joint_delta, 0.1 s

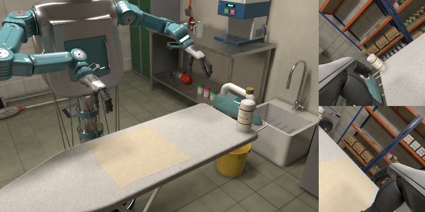R joints 79 32 -104 132 17 -89 99, 412 -69 1044, 24 3 -97, 96 12 24, 86, tips 15 -4 124, 21 97 125, 4 97 125. L joints -28 66 27 129 38 -62 45, 401 437 1071, 17 4 -98, -96 -21 -18, 94, tips 15 8 124, 21 -102 126, 4 -101 125. Torso joints 425. Camera 1356 -431 1564, -74 49 -46, 56 83 0

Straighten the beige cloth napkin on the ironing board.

R449533453496392530518499t500500500i500500500m500501500 L502467426543426535506499t500500500i500500500m500500500
